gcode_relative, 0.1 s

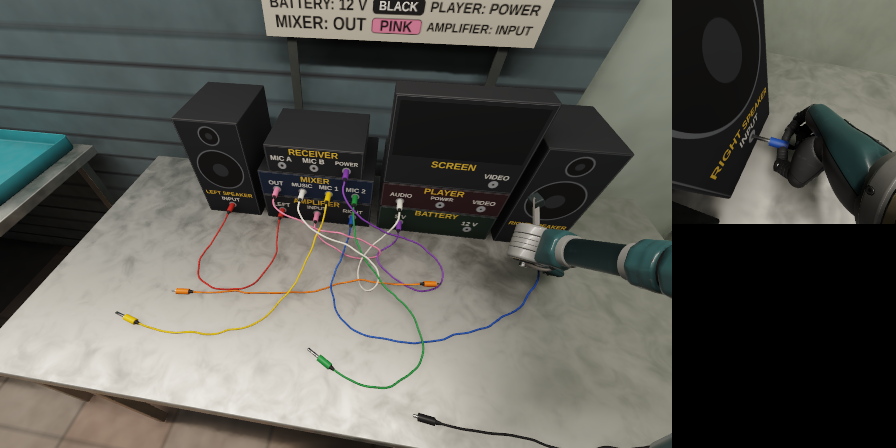R 568 -537 21, 51 -12 -85, -24 -97 -1, 2, tips 18 34 107, 19 56 108, 7 45 62, -10 43 56, -22 42 51. Base. Camera 132 -9 652, 67 -3 -74, -5 -100 0

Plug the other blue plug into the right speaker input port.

G91 G1 X0.7 Y0.0 Z-0.2 A0.0 B0.0 C0.0 S0.0
